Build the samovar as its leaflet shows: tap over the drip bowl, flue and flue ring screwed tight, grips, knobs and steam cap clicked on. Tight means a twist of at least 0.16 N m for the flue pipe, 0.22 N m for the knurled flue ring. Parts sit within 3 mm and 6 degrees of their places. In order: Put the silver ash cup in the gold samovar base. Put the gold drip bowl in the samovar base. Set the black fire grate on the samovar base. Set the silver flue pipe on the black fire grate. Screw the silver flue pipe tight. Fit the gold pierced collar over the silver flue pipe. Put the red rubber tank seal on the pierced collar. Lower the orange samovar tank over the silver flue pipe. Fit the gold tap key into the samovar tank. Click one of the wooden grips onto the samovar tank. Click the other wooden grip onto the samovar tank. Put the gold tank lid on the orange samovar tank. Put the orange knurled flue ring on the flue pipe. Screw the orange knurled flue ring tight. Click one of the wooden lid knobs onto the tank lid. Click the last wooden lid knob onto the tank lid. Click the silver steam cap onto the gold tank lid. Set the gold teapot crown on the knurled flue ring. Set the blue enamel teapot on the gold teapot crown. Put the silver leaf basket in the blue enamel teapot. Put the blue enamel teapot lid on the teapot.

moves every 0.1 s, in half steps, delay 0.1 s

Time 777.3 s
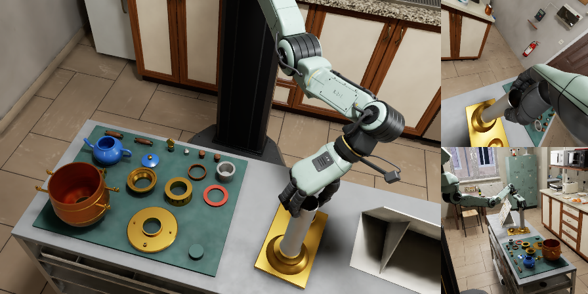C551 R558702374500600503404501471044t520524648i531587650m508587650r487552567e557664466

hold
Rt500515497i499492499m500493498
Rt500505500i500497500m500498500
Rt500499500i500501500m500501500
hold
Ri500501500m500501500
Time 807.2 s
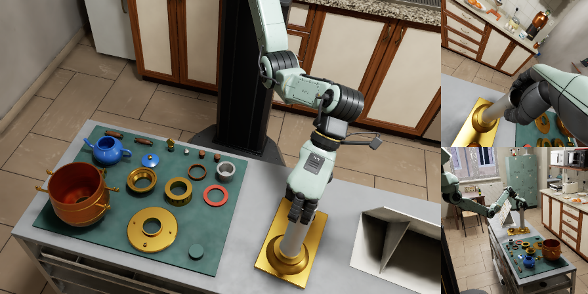C551 R557704374498600502444501417044t520523649i531587651m508586650r487552567e548684475

R502498501499536502500
R501498503499536502500
R501496503500536500500
R501496503502536501500
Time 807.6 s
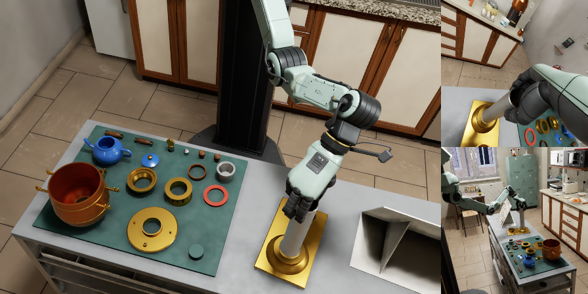C551 R558704374498600502421500438044t520523649i531587651m508586650r487552567e553677471

R501496503502534501500
R501496503500534500500
R499498502500536500500
R499498502500528500500
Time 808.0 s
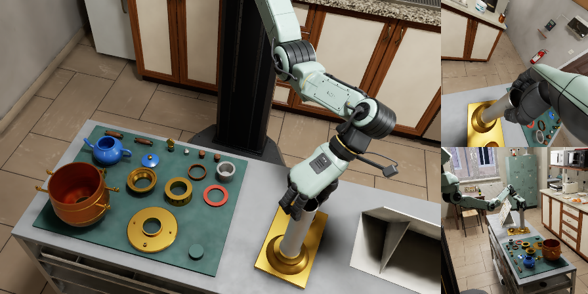C551 R558704374499600503409500459044t520523649i531587651m508586650r487552567e556670468

R501498503500516500500
hold
R501496503501502498500
hold
